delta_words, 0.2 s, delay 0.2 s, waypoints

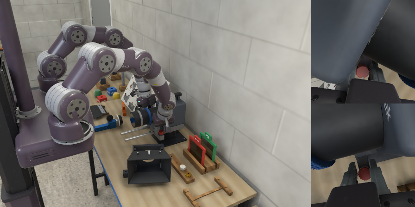R 28 716 1069, -13 92 36, 93 -1 37, 28. L -28 718 1195, 16 97 -18, -72 -2 -70, 28. Base. Camera 823, 0 47 88, 100 -1 0

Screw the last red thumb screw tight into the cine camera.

R right 10 near 22 tipnear 1 close 1 L left 18 away 16 tipaway 0 close 2 B501500500
